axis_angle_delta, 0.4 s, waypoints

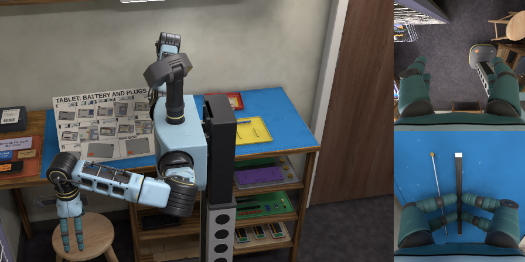R 35 -667 850, -1 0 -100, -2 100 0, 6, tips 19 -11 109, 19 11 109, -19 10 109, -19 -11 109. L 387 409 1190, 0 0 -100, 0 -100 0, 112, tips 19 66 131, 19 -66 131, -19 -66 131, -19 66 131. Base. Camera 207 1409 2227, -13 -80 -59, -99 16 1

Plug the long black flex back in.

right position: 0.0 0.0 -0.6; gripper: 0.6; thumb: 0.0 0.0 0.0; index: 0.0 0.0 0.0; middle: 0.0 0.0 0.0; ring: 0.0 0.0 0.0
left position: 0.0 0.0 0.0
base: 0.0 0.0 0.0
